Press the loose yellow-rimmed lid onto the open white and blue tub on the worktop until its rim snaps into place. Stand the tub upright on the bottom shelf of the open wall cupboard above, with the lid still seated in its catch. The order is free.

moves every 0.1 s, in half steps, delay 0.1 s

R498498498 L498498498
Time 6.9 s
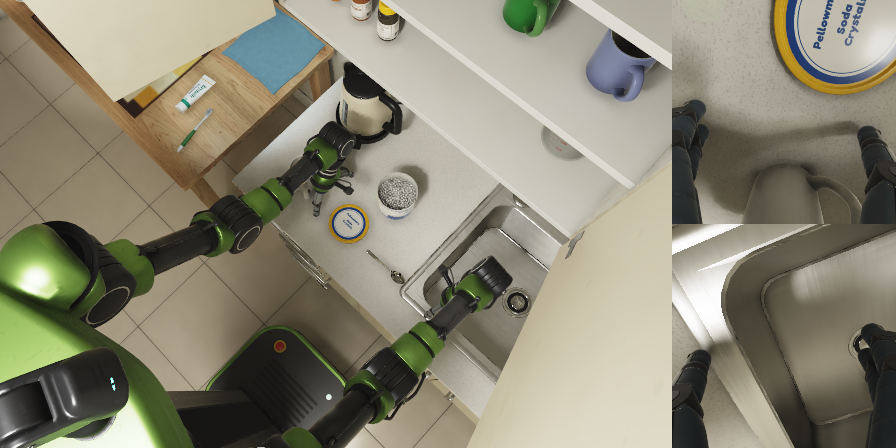C573 R553866303502600509585494552126t500425646i512574647m488574647e506785250 L473866380508600501439506421126t500575645i512426647m488426647e424784331

L504494498502498498500
L514488497508494494500
L526478493513488487500
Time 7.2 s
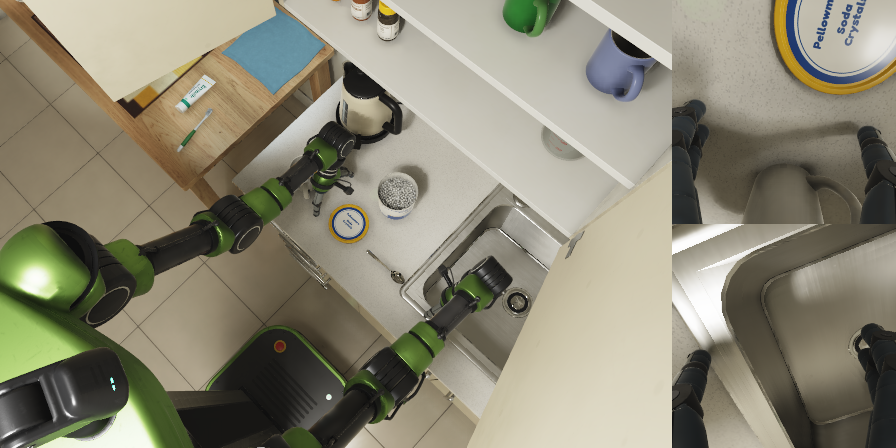C573 R553866303502600509585494552126t500425646i512574647m488574647e506785250 L473866380508600501440506421126t500575645i512426647m488426647e424784331

L533468486517482481500
L535460480519474477500
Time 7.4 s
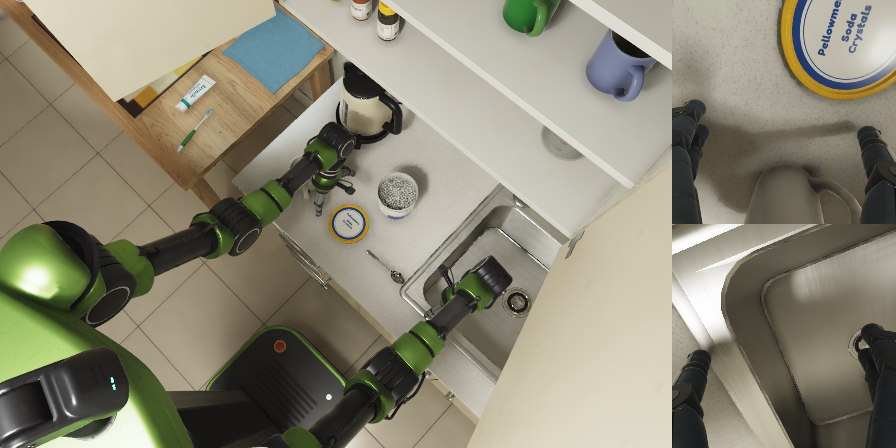C573 R553866303502600509585494552126t500425646i512574647m488574647e506785250 L475865380511599504442510419126t500575645i512426647m488426647e423786329

L535458476521470473500
L533460474519466471500
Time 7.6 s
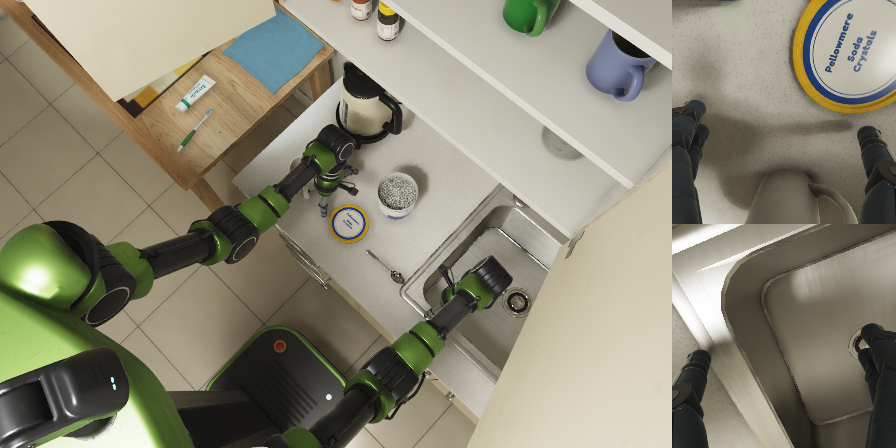C573 R553866303502600509585494552126t500425646i512574647m488574647e506785250 L478862379516598510447517417126t500575645i512426647m488426647e420789325

L531464473517464469500
L527470471515462469500
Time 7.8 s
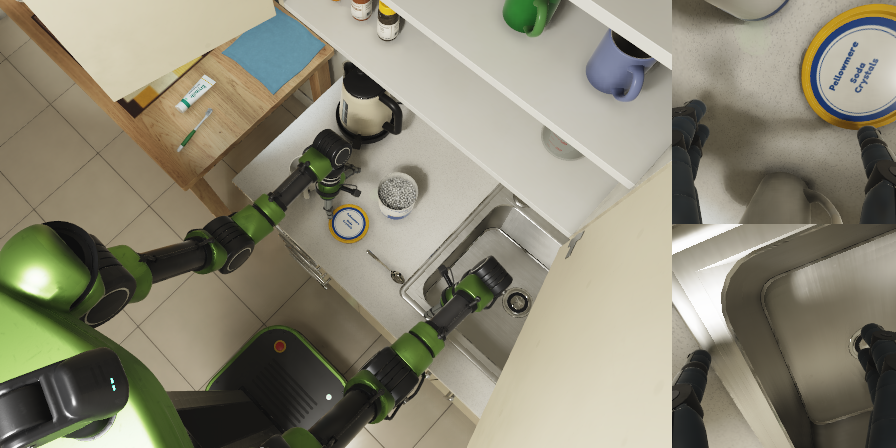C573 R553866303502600509585494552126t500425646i512574647m488574647e506785250 L481859378522596517456525414126t500575645i512426647m488426647e417793321

L523474471513462469500
L519478471509462470500
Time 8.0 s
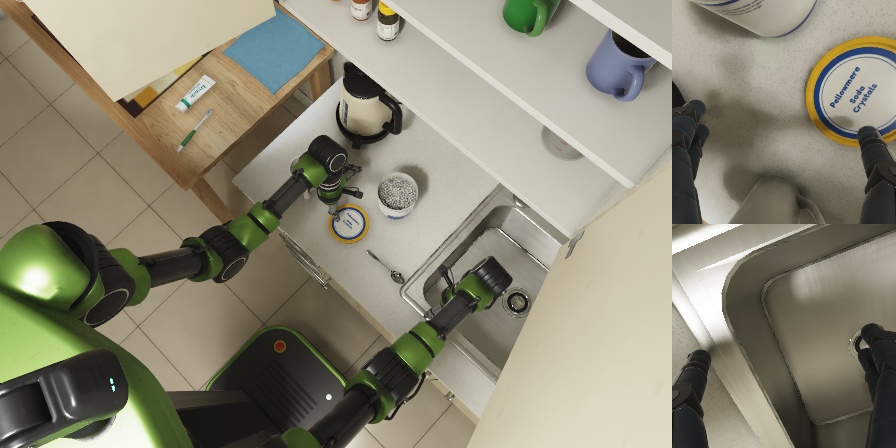C573 R553866303502600509585494552126t500425646i512574647m488574647e506785250 L484856375528592525471533410126t500575645i512426647m488426647e412797314

L515482469507462468500
L511486469503460468500
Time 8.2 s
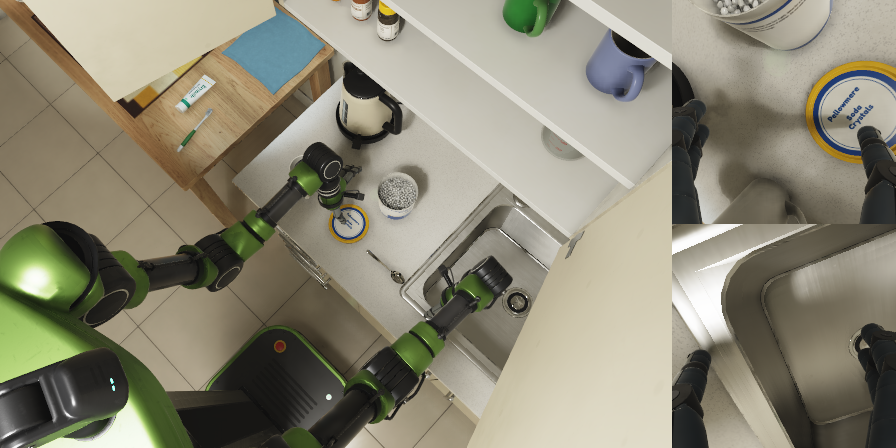C573 R553866303502600509585494552126t500425646i512574647m488574647e506785250 L486854373533589531483538409126t500575645i512426647m488426647e408800310

L507488468501460468500
L501490470499460468500
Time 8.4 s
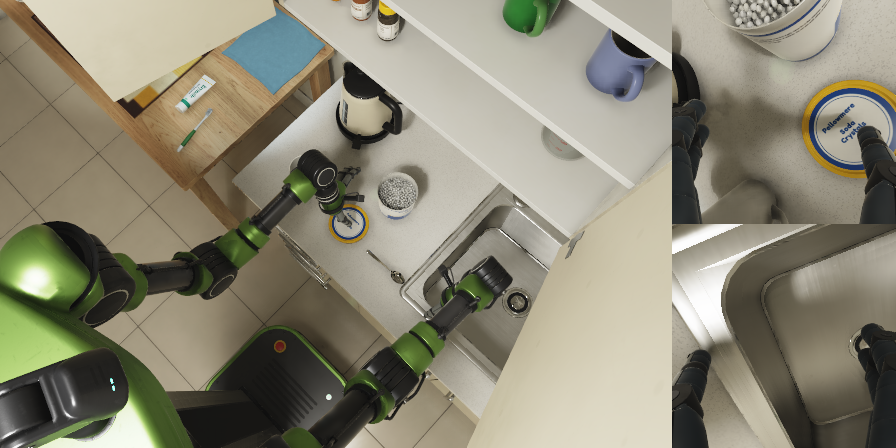C573 R553866303502600509585494552126t500425646i512574647m488574647e506785250 L487853372536587534493539408126t500575645i512426647m488426647e406801308

L497494470497460468500
L495498470495460468500
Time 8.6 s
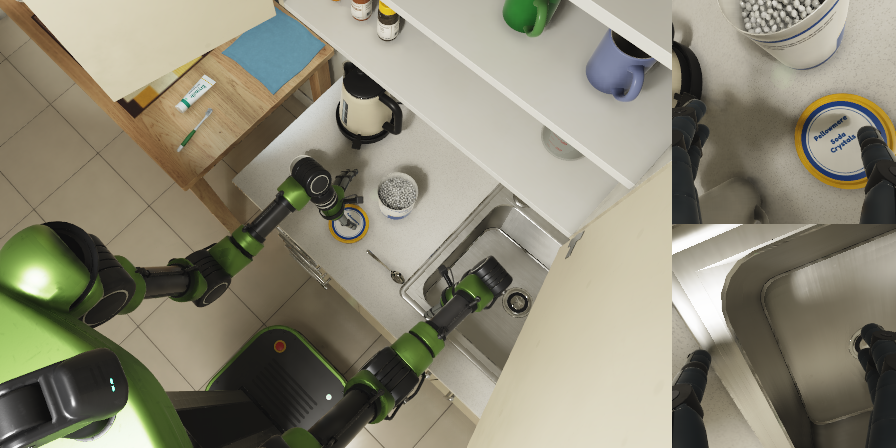C573 R553866303502600509585494552126t500425646i512574647m488574647e506785250 L487852369540583539509539408126t500575645i512426647m488426647e400803302

L493500468493460468500
L489504468491462468500
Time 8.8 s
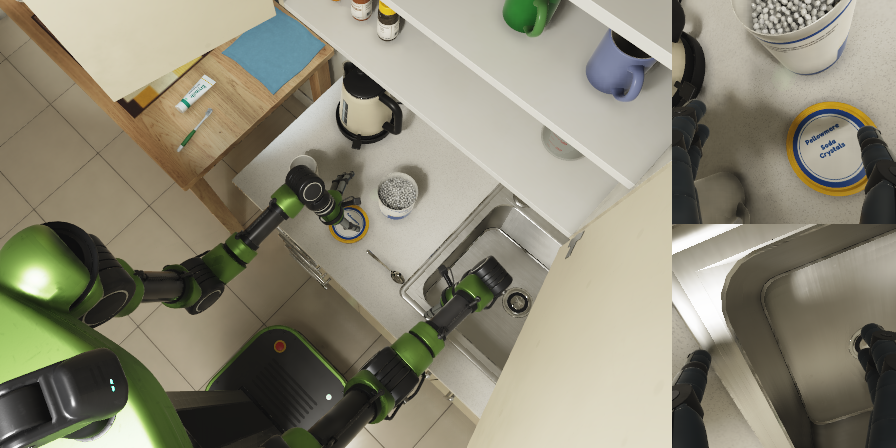C573 R553866303502600509585494552126t500425646i512574647m488574647e506785250 L487852367542581542519537409126t500575645i512426647m488426647e398804300

L487506469489462468500
L485506471487462471500
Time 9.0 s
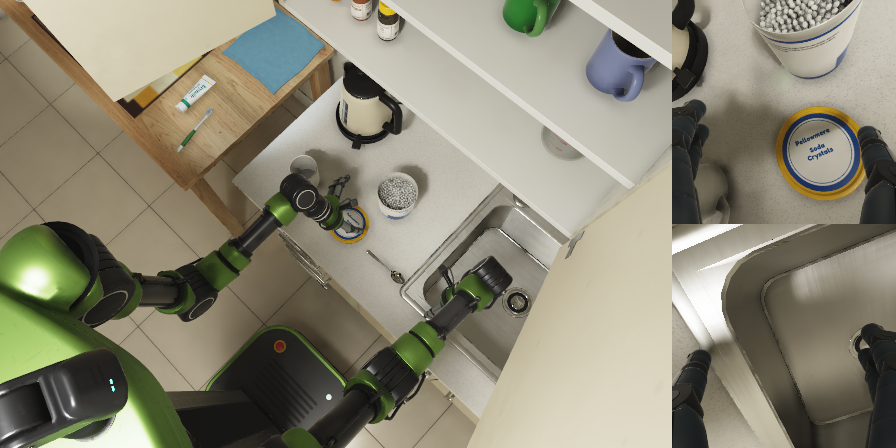C573 R553866303502600509585494552126t500425646i512574647m488574647e506785250 L487852365543578544532533411126t500575645i512426647m488426647e394805296

L483508471485462471500
L481508473483462473500
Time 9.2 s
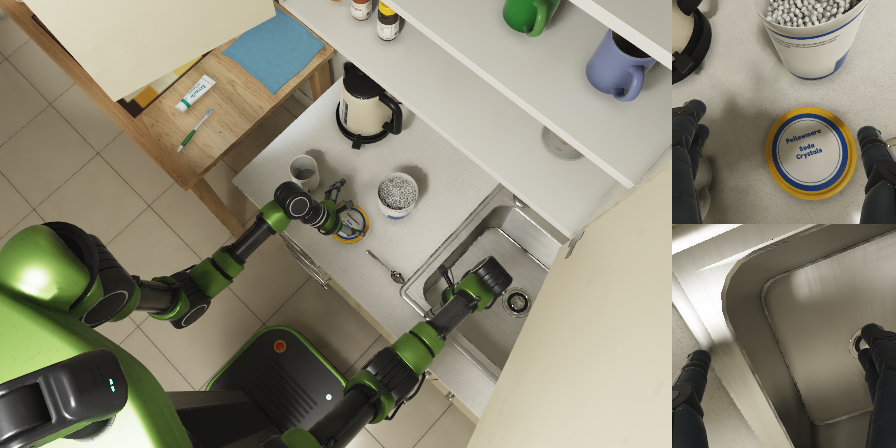C573 R553866303502600509585494552126t500425646i512574647m488574647e507785250 L486853363545576546543527414126t500575645i512426647m488426647e390806292

L481510475483466475500
L481508479485470479500
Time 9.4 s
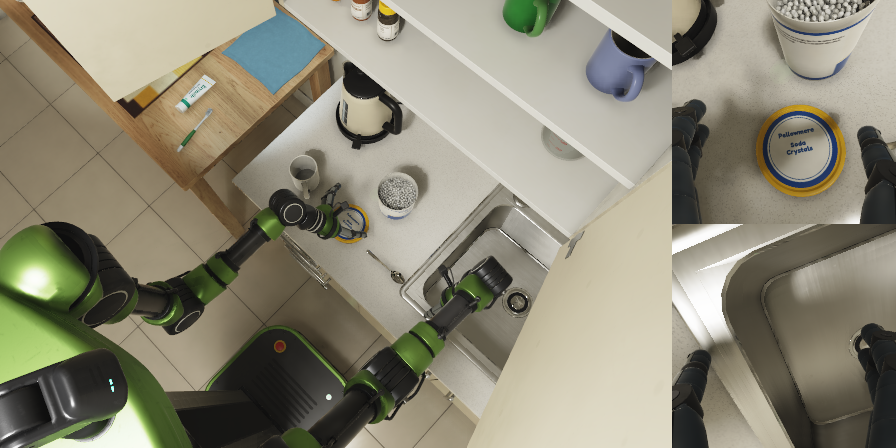C573 R553866303502600509585494552126t500425646i512574647m488574647e507785250 L484854360546575548556517419126t500575645i512426647m488426647e385806287

L485508485487478485500
L489504488492484490500
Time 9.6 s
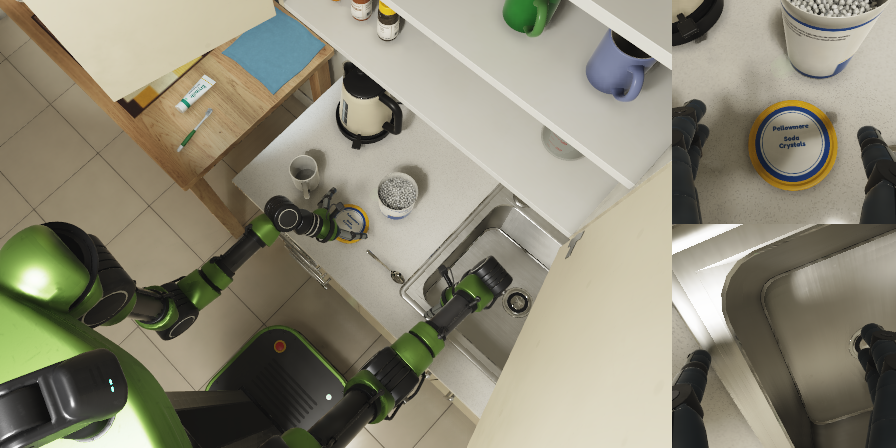C573 R553866303502600509585494552126t500425646i512574647m488574647e507785250 L483854359546574548562512422126t500575645i512426647m488426647e384806286

L494502494496492494500
L496500496
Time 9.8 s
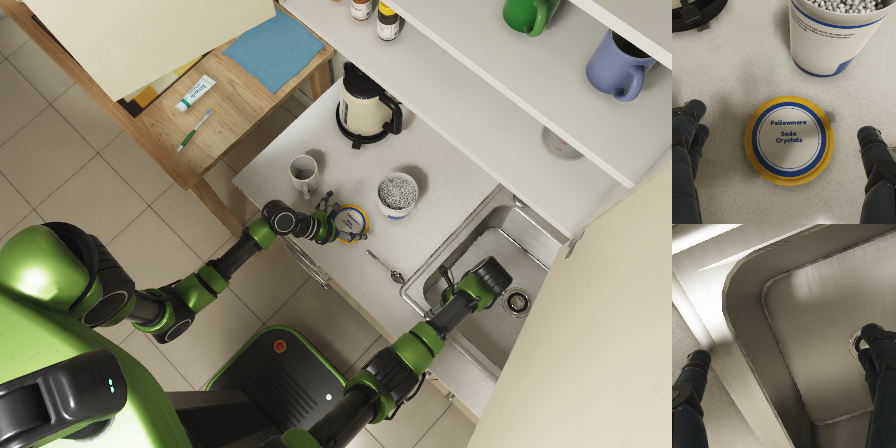C573 R553866303502600509585494552126t500425646i512574647m488574647e507785250 L482855358546574548566508425126t500575645i512426647m488426647e382806285

hold
hold
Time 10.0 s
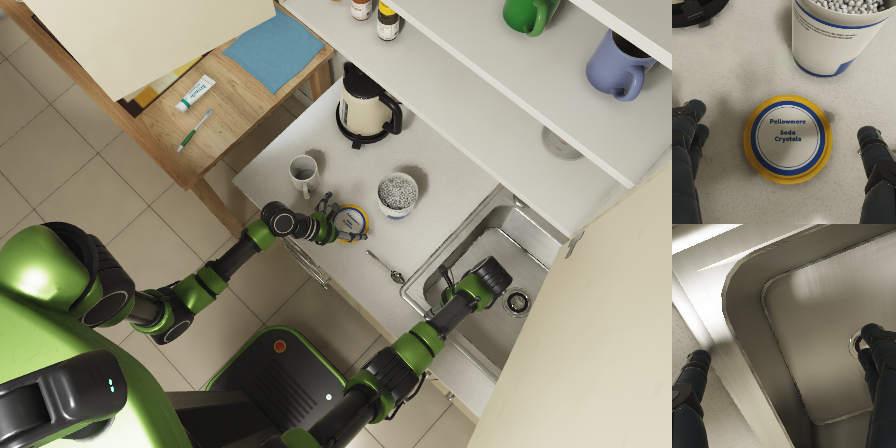C573 R553866303502600509585494552126t500425646i512574647m488574647e507785250 L482855358546574548567506426126t500575645i512426647m488426647e382806284

hold
hold
L498498498
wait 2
L502512498
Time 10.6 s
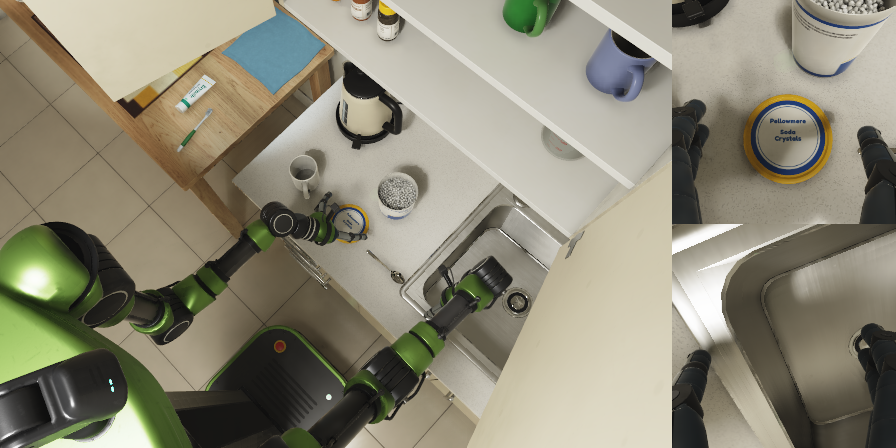C573 R553866303502600509585494552126t500425646i512574647m488574647e507785250 L482855358546574549567506426126t500575645i512426647m488426647e382806284

L506530498
L510548498
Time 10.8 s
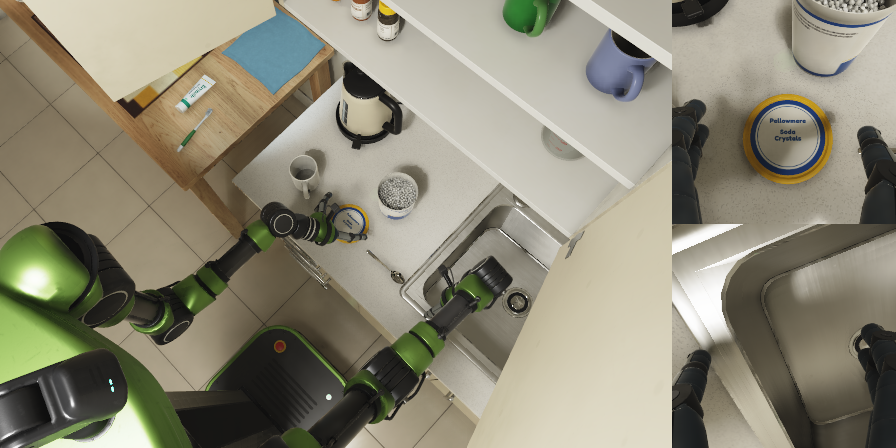C573 R553866303502600509585494552126t500425646i512574647m488574647e507785250 L482856358546574549567506426126t500575645i512426647m488426647e382806284

L510560498
L508558498
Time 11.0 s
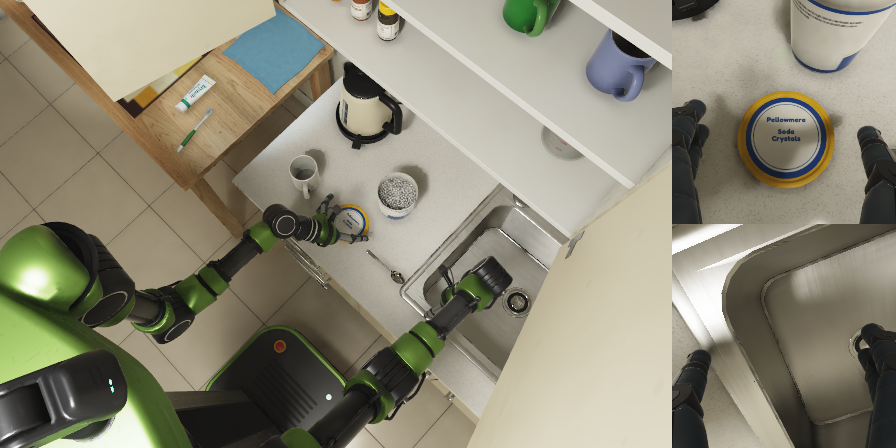C573 R553866303502600509585494552126t500425646i512574647m488574647e507785250 L483860358546574549567506426126t500575645i512426647m488426647e382806285

L504550498
L500532498
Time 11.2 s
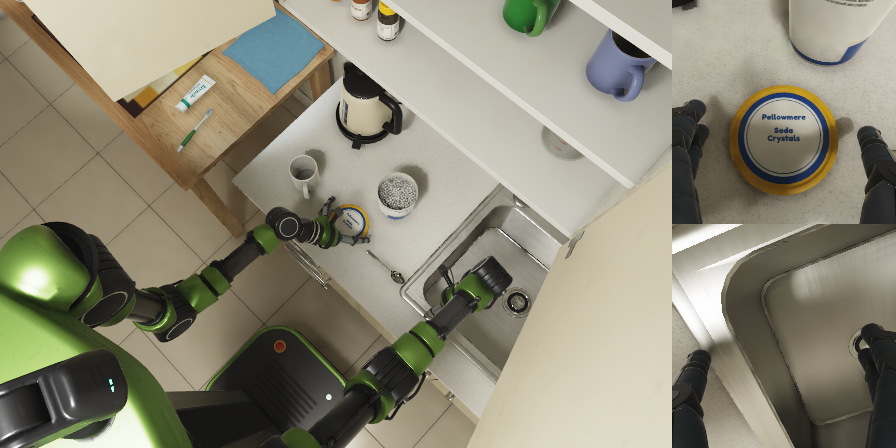C573 R553866303502600509585494552126t500425646i512574647m488574647e507785250 L484865358546574549567506426126t500575645i512426647m488426647e383806286

hold
hold
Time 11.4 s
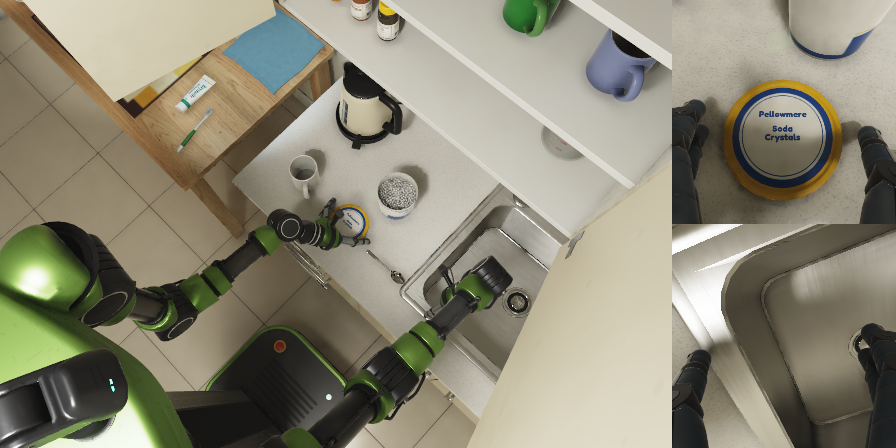C573 R553866303502600509585494552126t500425646i512574647m488574647e507785250 L484867358546574549567506426126t500575645i512426647m488426647e384806286

hold
hold
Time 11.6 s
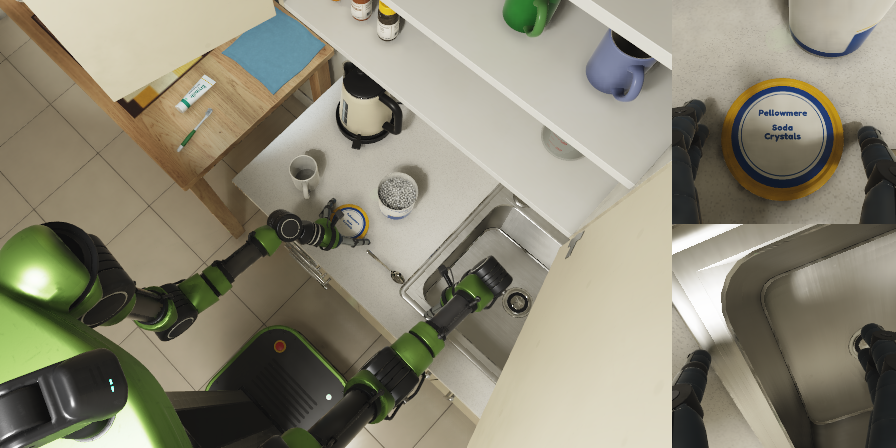C573 R553866303502600509585494552126t500425646i512574647m488574647e507785250 L484868357546574549567506426126t500575645i512426647m488426647e384806286

hold
L500502498
L500506498
L500510498
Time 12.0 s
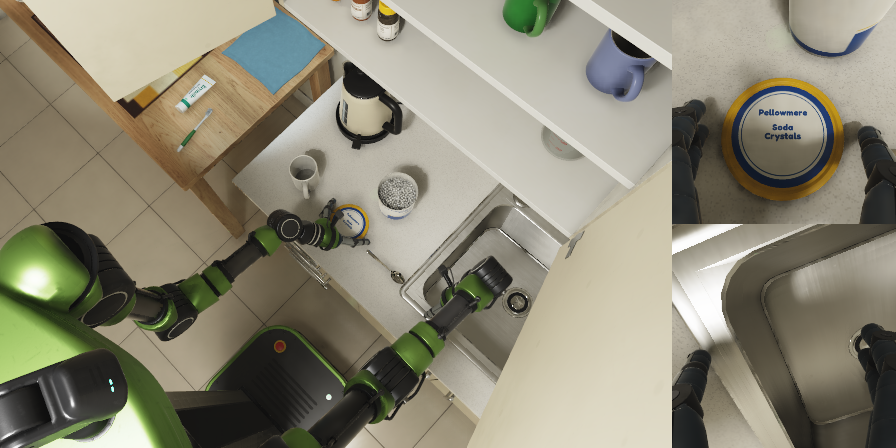C573 R553866303502600509585494552126t500425646i512574647m488574647e507785250 L484868357546574549567506426126t500575645i512426647m488426647e384806286

L498510500
L498512500
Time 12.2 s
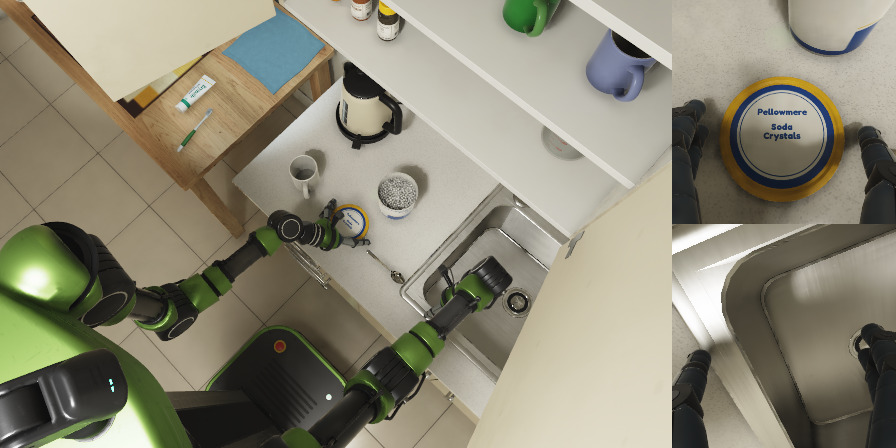C573 R553866303502600509585494552126t500425646i512574647m488574647e507785250 L484869357546574549567506426126t500575645i512426647m488426647e384806286

L498512500
L498498498
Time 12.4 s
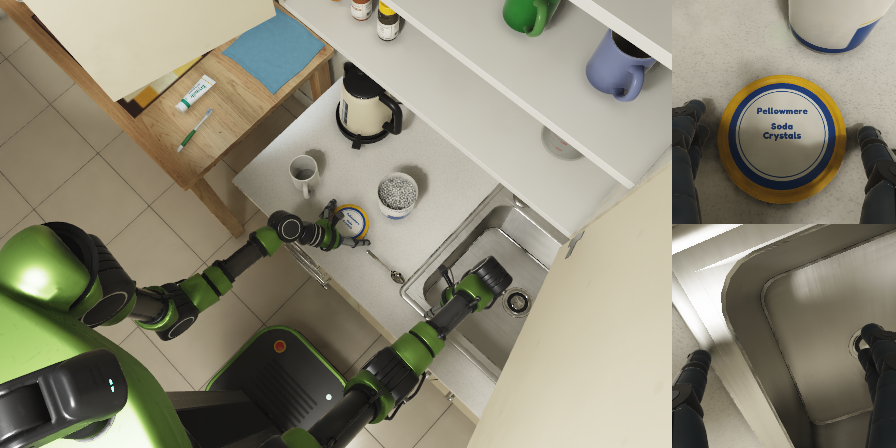C573 R553866303502600509585494552126t500425646i512574647m488574647e507785250 L484870357546574549567506426126t500575645i512426647m488426647e384806287

hold
hold
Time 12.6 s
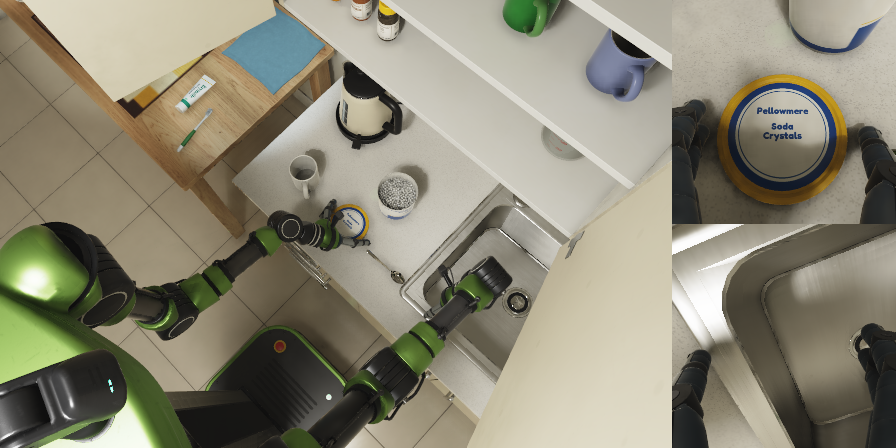C573 R553866303502600509585494552126t500425646i512574647m488574647e507785250 L484870358547574548567505426126t500576645i512426647m488426647e385806287

hold
L498498498500500500500
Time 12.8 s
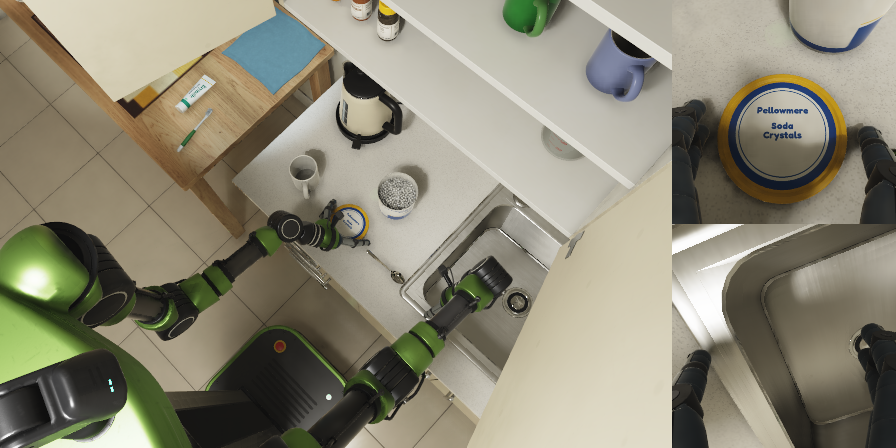C573 R553866303502600509585494552126t500425646i512574647m488574647e507785250 L484870357546574548567506426126t500575645i512426647m488426647e384806287

hold
Lt500499500i500501500m500501500
Lt500490500i500509500m500509500
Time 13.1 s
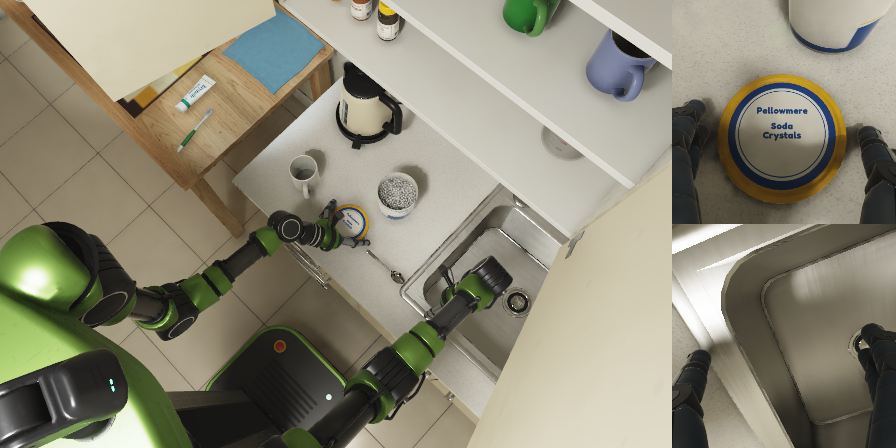C573 R553866303502600509585494552126t500425646i512574647m488574647e507785250 L484869357546574548567506426126t500575645i512426647m488426647e384806286

Lt500488500i500512500m500512500
Lt500489500i500511500m500511500
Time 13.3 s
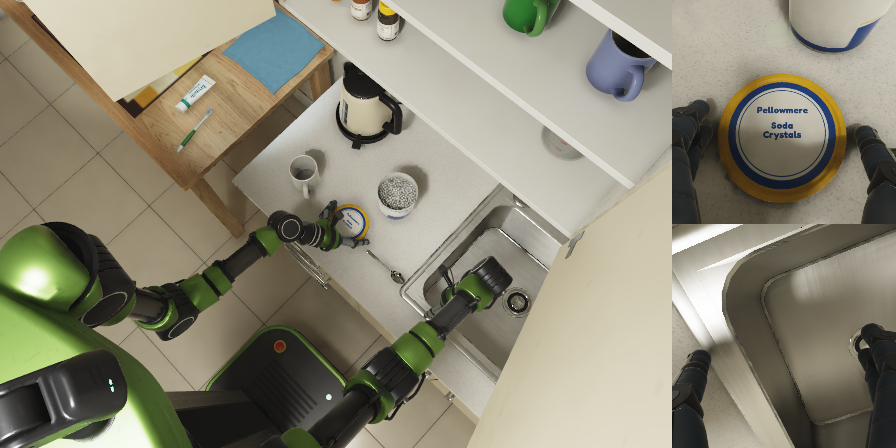C573 R553866303502600509585494552126t500425646i512574647m488574647e507785250 L484869357546574548567506426116t500568646i512434647m488434647e384806286

L500500500t500491500i500506500m500506500
Lt500490503i500506502m500508503
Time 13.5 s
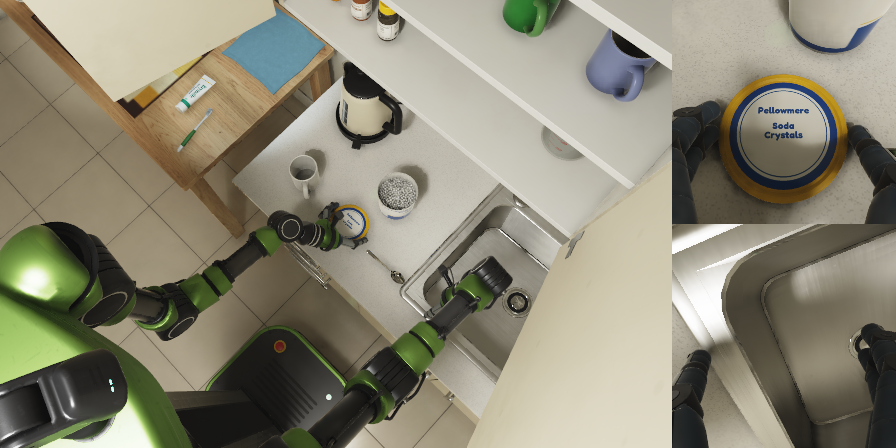C573 R553866303502600509585494552126t500425646i512574647m488574647e507785250 L484869357546574548567506426110t500565645i512439647m488435646e384806287

Lt500478504i500514503m500518504
L498502500t500470503i500520503m500527504
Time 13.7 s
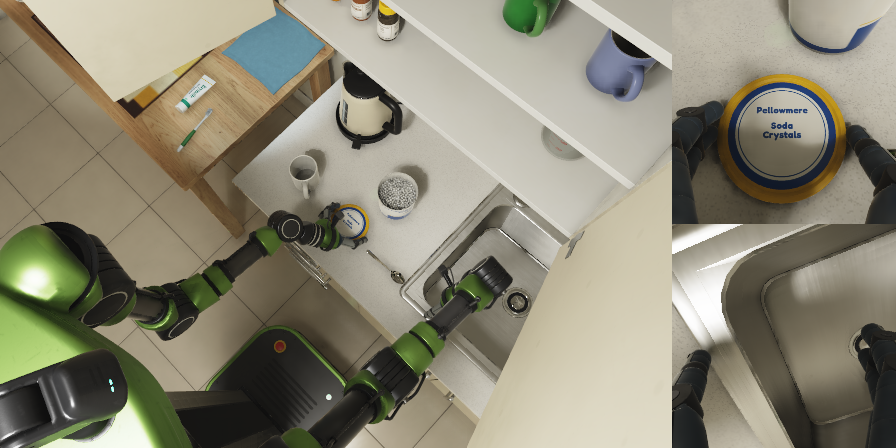C573 R553866303502600509585494552126t500425646i512574647m488574647e507785250 L484869357547574548567506426108t500563646i512442648m488434647e384806287

Lt500472502m500528503
Lt500472500i500513499m500533502
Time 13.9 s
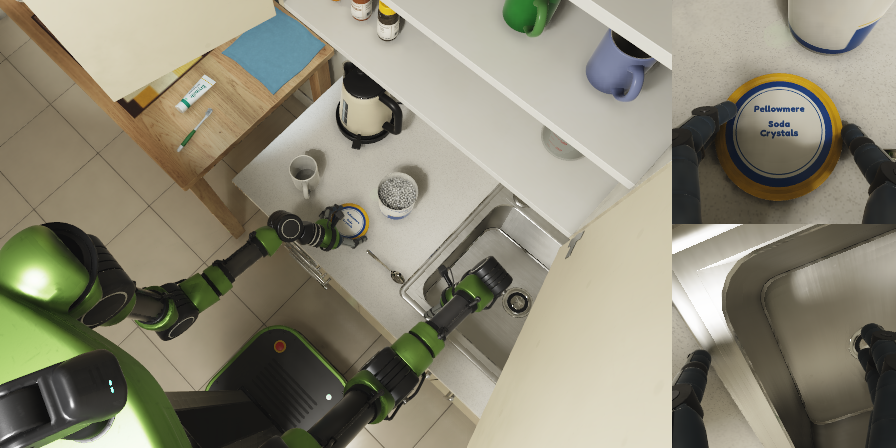C573 R553866303502600509585494552126t500425646i512574647m488574647e507785250 L484869357547574548567505426099t500559647i512454650m488433647e385806287

Lt500472499m500535501
Lt500471498i500507497m500538500
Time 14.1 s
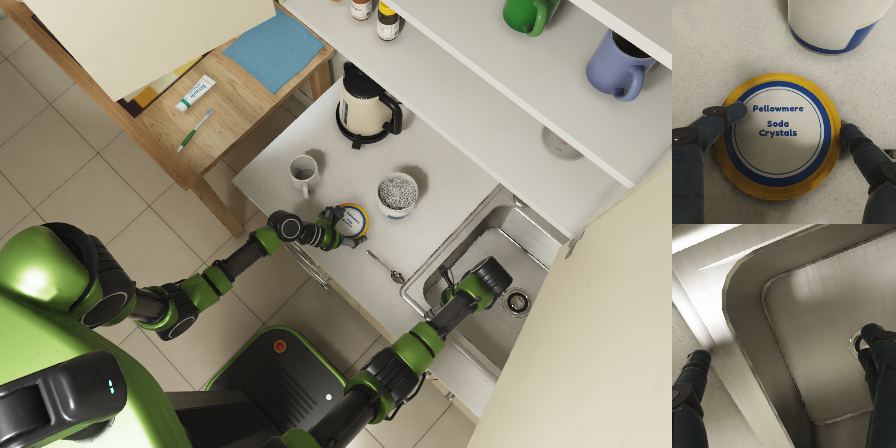C573 R553866303502600509585494552126t500425646i512574647m488574647e507785250 L484869357547574548567505426094t500558647i512461649m488432646e385806287

Lt500476498i500502498m500533501
Lt500485500i500494499m500528502
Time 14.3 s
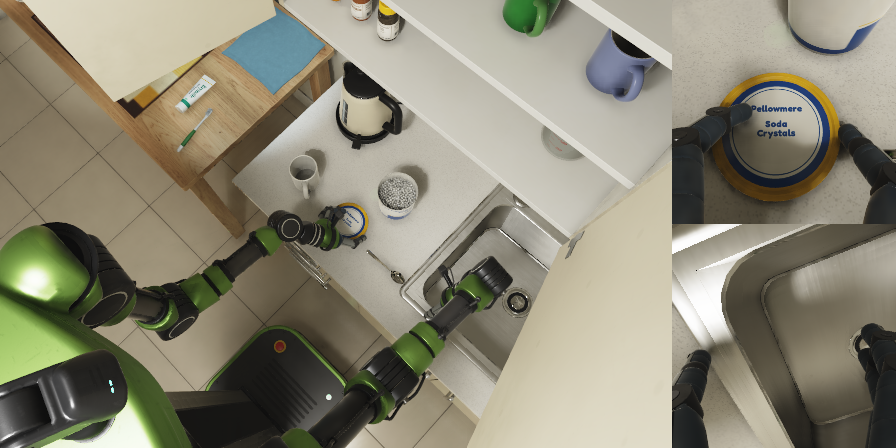C573 R553866303502600509585494552126t500425646i512574647m488574647e507785250 L484869357547574548567505426092t500557646i512465648m488431645e385806287

Lt500490501i500488500m500525503
Lt500493501i500487500m500522503
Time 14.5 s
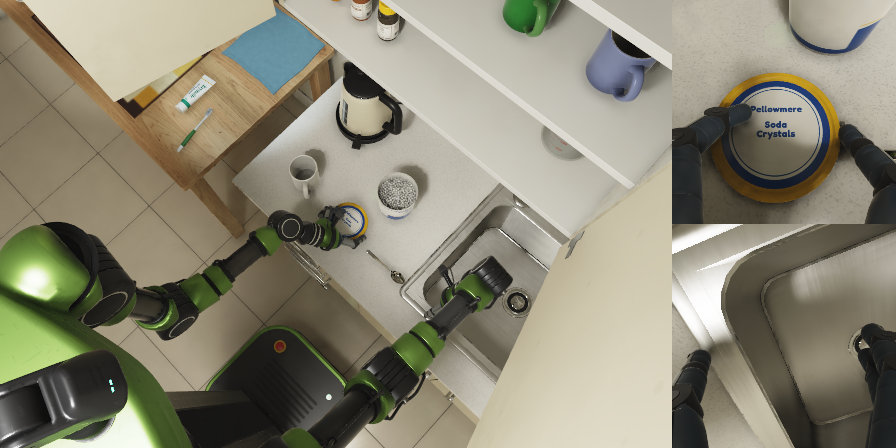C573 R553866303502600509585494552126t500425646i512574647m488574647e507785250 L484870358547574548567505426095t500558645i512460647m488431644e385806287

Lt500495501i500489500m500520503
Lt500496501i500491500m500517503
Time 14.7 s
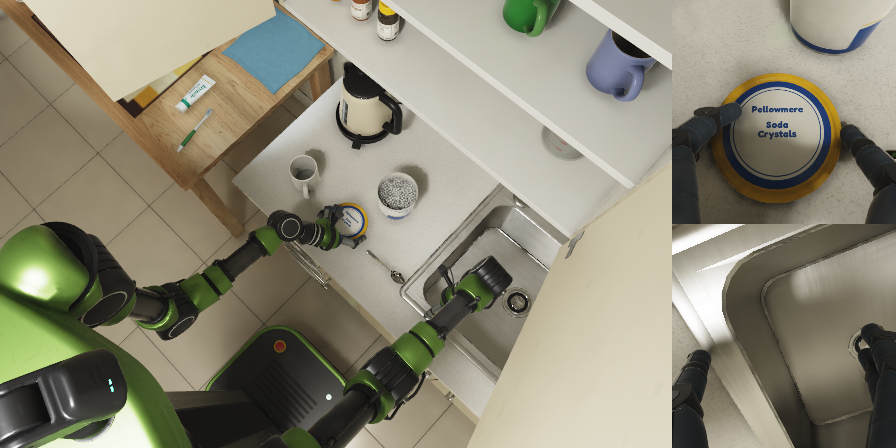C573 R553866303502600509585494552126t500425646i512574647m488574647e507785250 L484870358547574548568505426099t500559645i512454648m488432644e385806287

L500490496t500496501m500515503
L500474496t500493501i500499500m500519503
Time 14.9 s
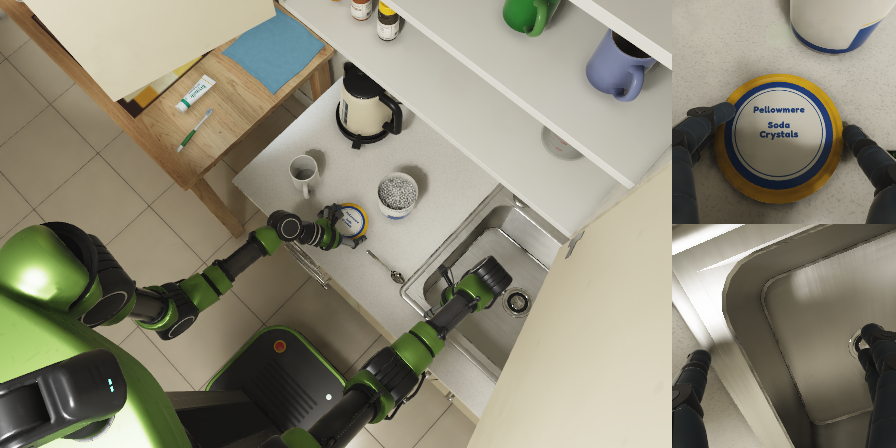C573 R553866303502600509585494552126t500425646i512574647m488574647e507785250 L484870358547574548568505426103t500561645i512449648m488433645e385806287

L500446498500502502500t500487501i500504500m500523503
L498418498500504500500t500479501i500510500m500528503
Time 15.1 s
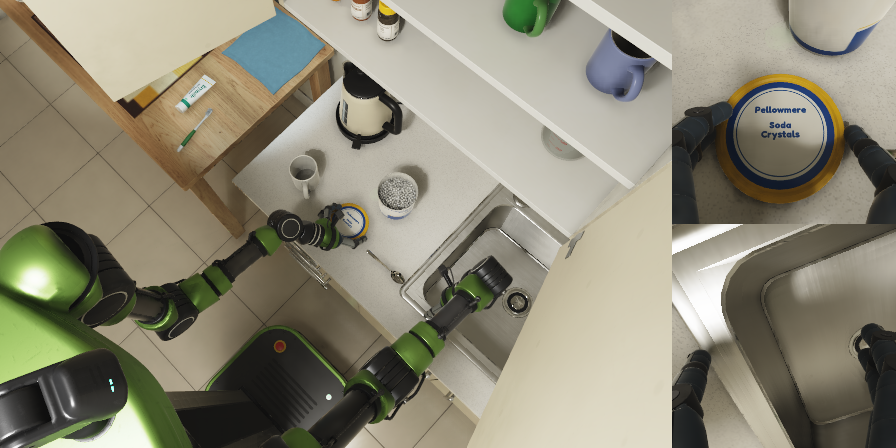C573 R553866303502600509585494552126t500425646i512574647m488574647e507785250 L484868357546574548567506426104t500562645i512448648m488434645e384806286

L498394500t500475501i500512500m500530502
L498380498500506500500t500478501i500508500m500527503
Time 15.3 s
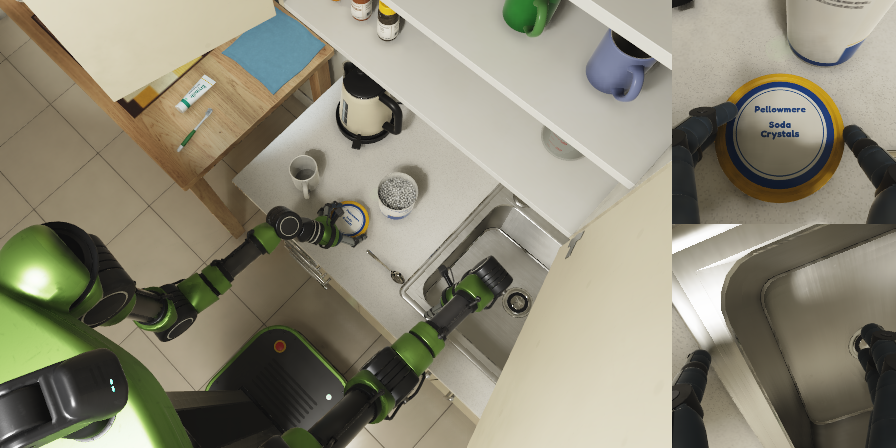C573 R554866303502600509585494552126t500425646i512574647m488574647e507785250 L484861357547574548566506425099t500560645i512454648m488434645e384806286

L506372502t500484501i500499500m500524503
L516374503500506502500t500489501i500494500m500521503
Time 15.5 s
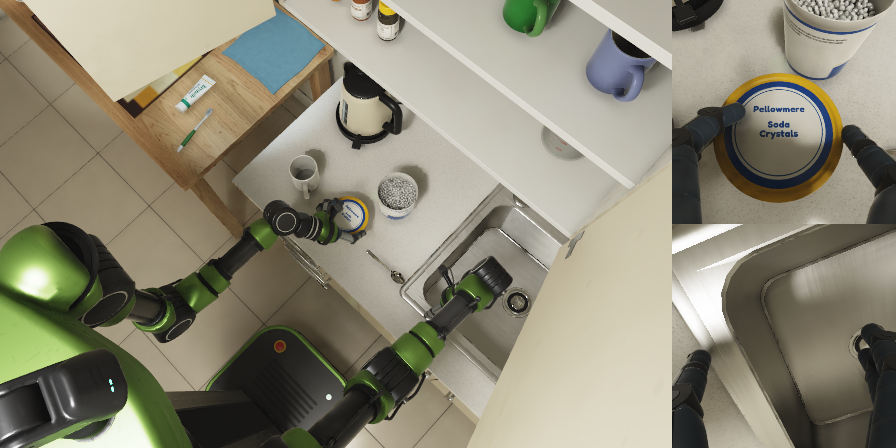C573 R553866303502600509585494552126t500425646i512574647m488574647e507785250 L484852357548574547565506425096t500559645i512459648m488433645e383806285

L544398508502506502500t500492501i500491500m500519503
L579436514500508502500t500494502i500492500m500517503
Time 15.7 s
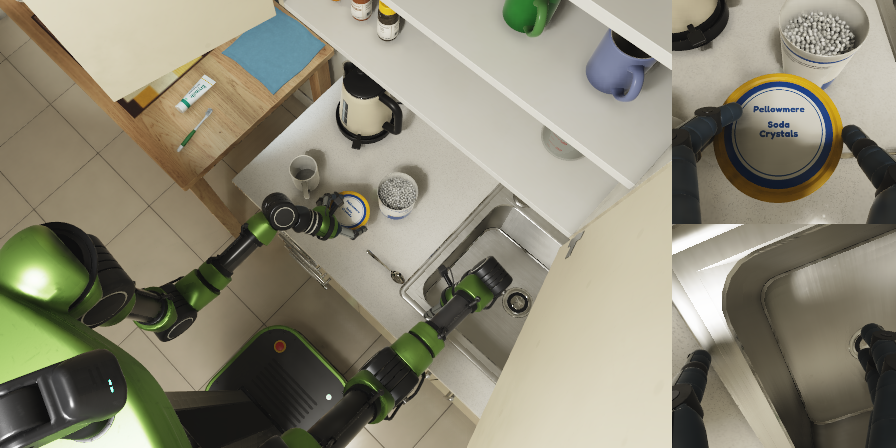C573 R553866303502600509585494552126t500425646i512574647m488574647e507785250 L486842358548575546564506424099t500560645i512455648m488433645e384806286

L601472517t500495501i500493499m500515502
L607492519500506500500i500496499
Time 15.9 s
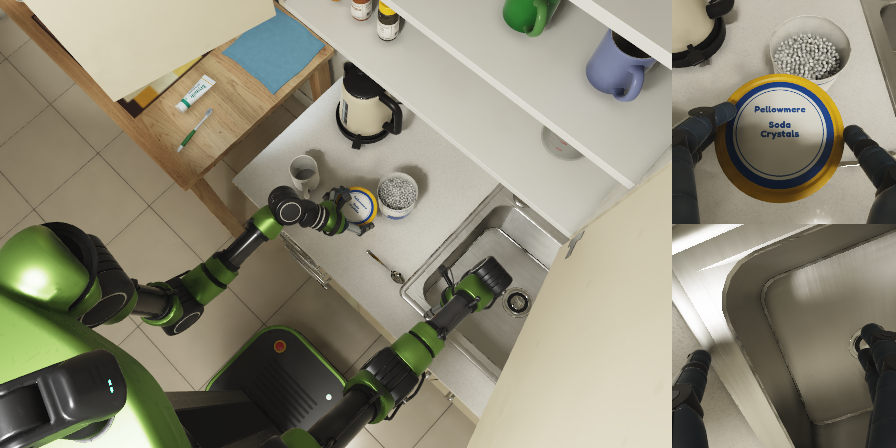C573 R553866303502600509585494552126t500425646i512574647m488574647e507785250 L494837359549575545562507422103t500562645i512449648m488434645e391806292

L595502518t500489502i500501500m500520503
L573502513t500482502i500507501m500523503
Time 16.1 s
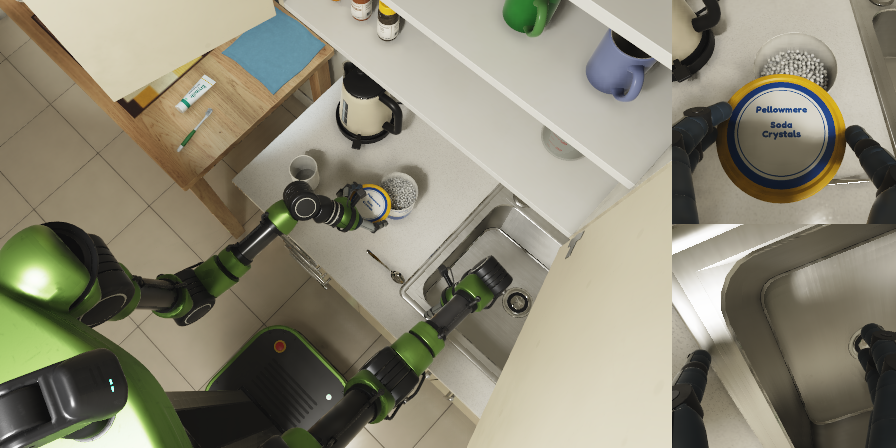C573 R554866303502600509585494552126t500425646i512574647m488574647e507785250 L503837361549575545561507421104t500563644i512448647m488435645e397805296

L546502508t500480502i500509501m500524503
L524500503500502498500
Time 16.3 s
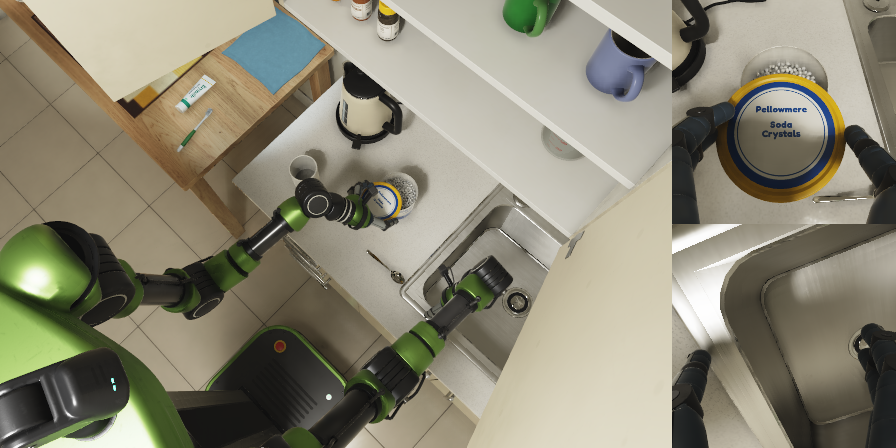C573 R554866303502600509585494552126t500425646i512574647m488574647e506785250 L507838362549575545561507421101t500561645i512451648m488435645e399804298

L510498500t500483502i500503500m500523503
Lt500487502i500498500m500521503
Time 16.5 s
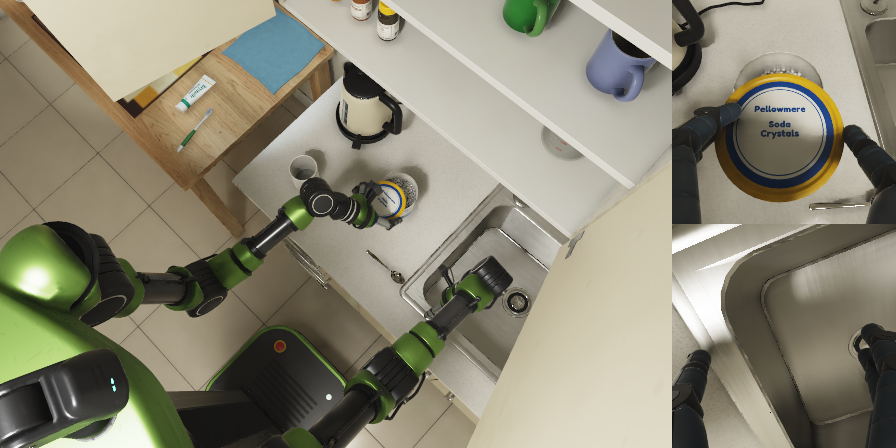C573 R554866303502600509585494552126t500425646i512574647m488574647e506785250 L509838362550575544561507421099t500560645i512455648m488434645e401804299

Lt500490501i500495499m500519502
Lt500492501i500494499m500517502
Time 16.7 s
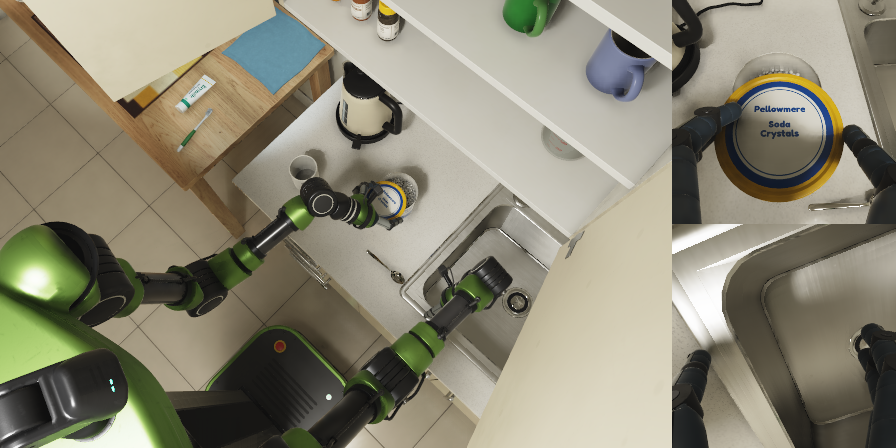C573 R553866303502600509585494552126t500425646i512574647m488574647e506785250 L509838362550575544561506421100t500561645i512454648m488434645e401803299

Lt500492501i500495500
L506500510504500496500i500497500m500517503
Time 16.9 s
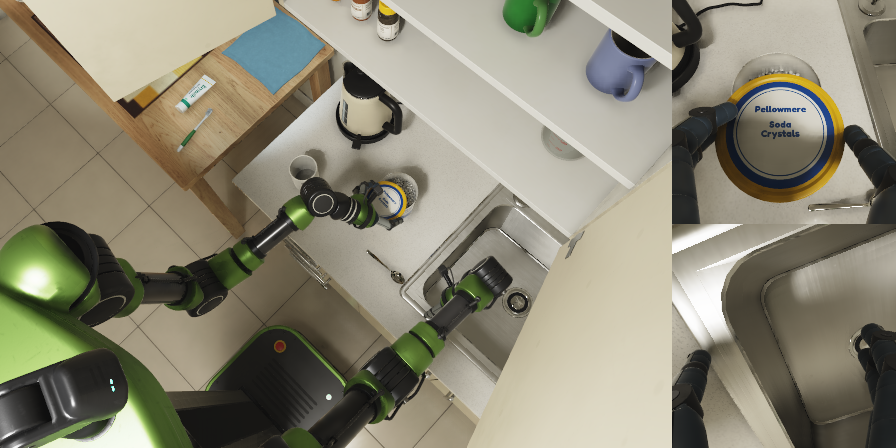C573 R553866303502600509585494552126t500425646i512574647m488574647e506785250 L509838362550575544561506421102t500561645i512451647m488434645e401803299

L517504525511500487500t500490501i500499500m500517503
L528508537517500479500t500487502i500503500m500522503
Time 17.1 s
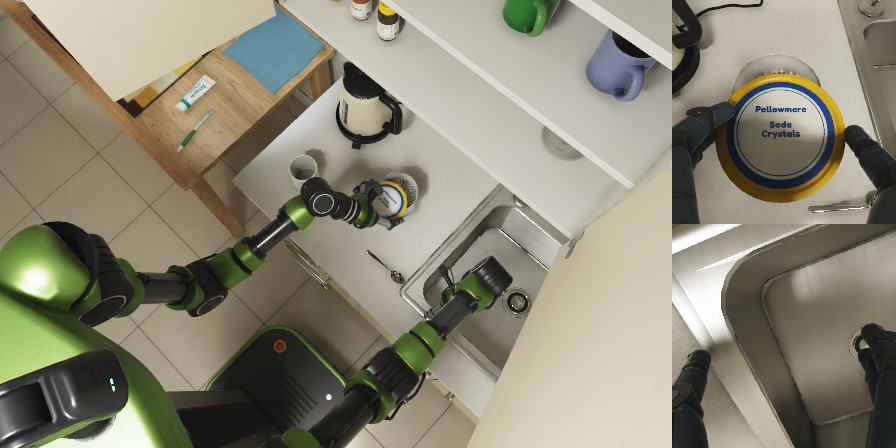C573 R553866303502600509585494552126t500425646i512574647m488574647e506785250 L510838363551573545561506421103t500562645i512449648m488434645e402803300

L536512540521500475500t500484502i500505500m500524503
L534516534519500477500
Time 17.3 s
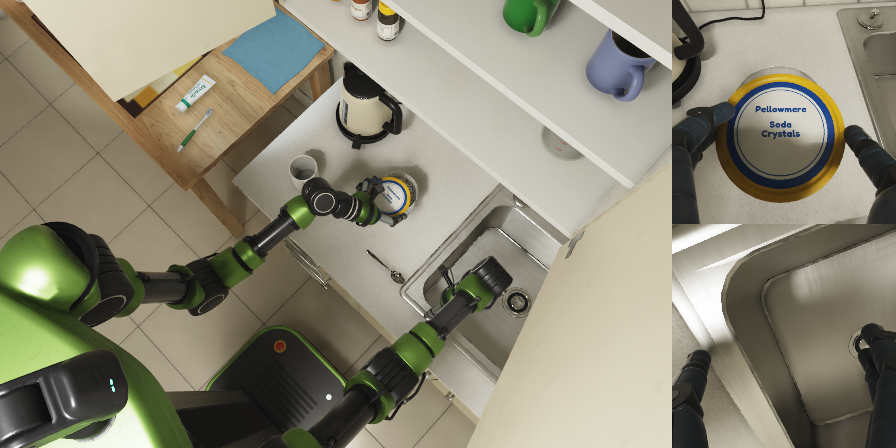C573 R553866303502600509585494552126t500425646i512574647m488574647e506785250 L513839367556567549561507421101t500561645i512451647m488435645e402803300

L525520527515500483500t500485502i500502500m500521503
L517520517510500490500t500487502i500499500m500520503
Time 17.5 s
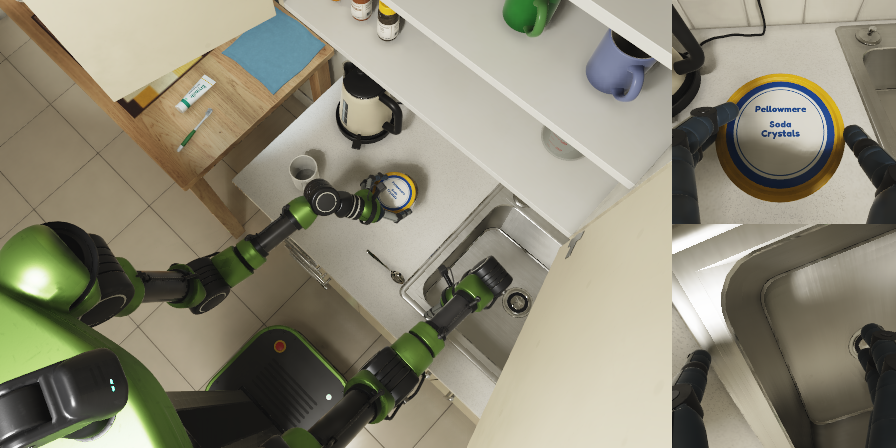C573 R553866303502600509585494552126t500425646i512574647m488574647e506785250 L515840369559562551561507421100t500561645i512453647m488434645e403803301

L511514512t500490501i500497500m500519503
L508508508t500491501i500496500m500518503
